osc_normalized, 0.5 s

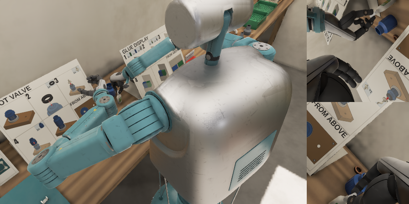R 559 73 845, 6 3 -100, 92 39 7, 0, tips 15 37 124, 16 56 125, 6 44 71. L 533 234 982, 86 49 -16, -49 87 0, 52, tips 15 -13 125, 21 -80 126, 4 -80 125. Base. Camera -250 429 1628, 57 -41 -71, -58 -81 0

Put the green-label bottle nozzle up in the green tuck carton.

[-0.018, 0.006, 0.336, 0.000, 0.000, 0.000, 1.00, 0.000, 0.000, 0.000, 0.000, 0.000, 0.000, 0.001, 0.002, -0.036, 0.000, 0.000, 0.000, 0.000, 0.000, 0.000, -0.08, 0.000, 0.000, 0.000, 0.000, 0.000, 0.000, 0.000, 0.000, 0.000, 0.000, 0.000, 0.000]
